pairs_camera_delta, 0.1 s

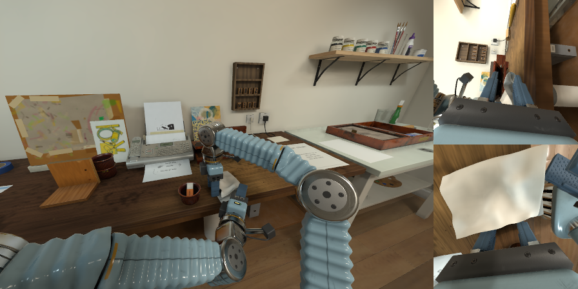R -13 169 558, 0 92 40, 26 39 -88, 46. L 86 164 492, 32 -32 89, -8 93 37, 34. Camera 389, 0 -92 -40

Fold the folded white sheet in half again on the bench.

R: position x=+0 y=+0 z=+0 rotation rx=+0.1 ry=+0.0 rz=-0.1 | L: position x=-8 y=+1 z=+0 rotation rx=+0.1 ry=+0.0 rz=+0.0
